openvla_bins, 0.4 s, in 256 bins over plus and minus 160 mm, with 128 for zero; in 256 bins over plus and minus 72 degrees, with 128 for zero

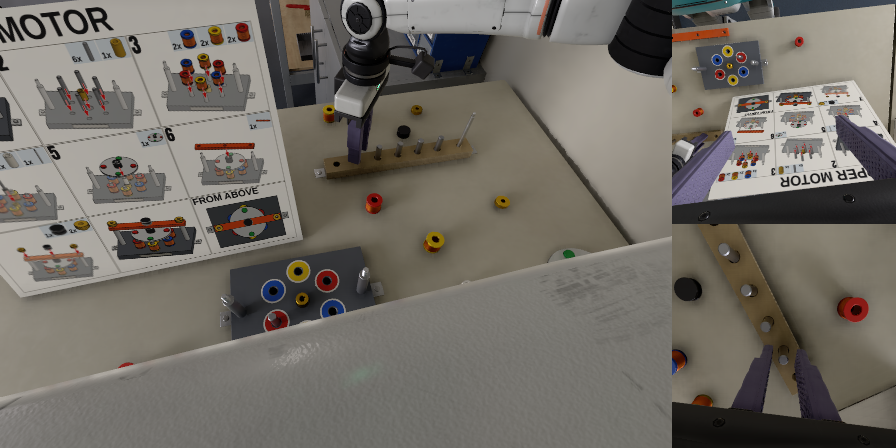R 44 -147 612, 0 50 87, -40 79 -46, 29. L -262 -162 133, 0 50 87, -97 21 -12, 128. Base. Head -14 60. Camera 509, 0 -50 -87

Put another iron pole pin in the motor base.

128 131 133 128 128 128 0 128 128 128 128 128 128 255 128 128 128 128 128
